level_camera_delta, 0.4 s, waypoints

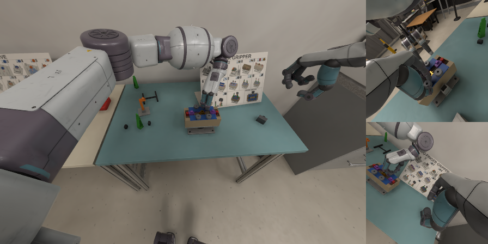R 382 260 347, 0 100 0, -26 0 97, 13, tips 24 34 133, 26 82 135, 9 54 93. L 121 427 472, 0 100 -2, 32 2 95, 17, tips 22 -40 153, 33 -77 154, 9 -77 155. Base. Head 11 51. Camera 560, 0 77 63, 100 0 0

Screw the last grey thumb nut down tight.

R499500500500500500501t500500500i499501500m500500500 L500500499500500500486t500498500i500501499m500501499 B500500500
